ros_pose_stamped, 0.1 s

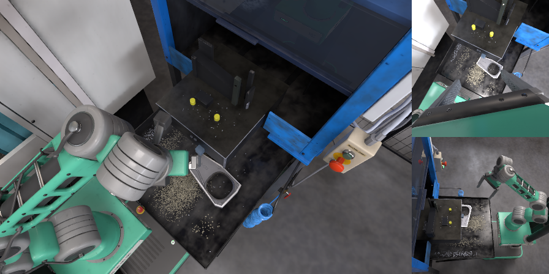R 367 -111 485, 30 18 -94, 63 -77 5, 110. Camera 283 -311 1059, 29 29 -91, 66 -75 -3
pose: {position: {x: 0.3668, y: -0.1109, z: 0.4853}, orientation: {x: -0.925, y: -0.335, z: -0.174, w: 0.035}}
gripper: {position: 0.1100}

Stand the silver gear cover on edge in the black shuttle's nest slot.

pose: {position: {x: 0.3870, y: -0.1207, z: 0.4985}, orientation: {x: -0.903, y: -0.406, z: -0.141, w: -0.025}}
gripper: {position: 0.0700}
